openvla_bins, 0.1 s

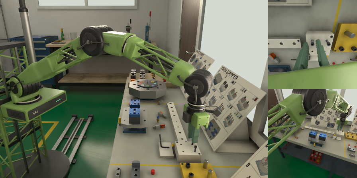R 233 205 811, 0 94 35, 22 34 -91, 22. Camera 535, 0 -94 -35

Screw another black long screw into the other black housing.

128 128 128 128 128 128 55
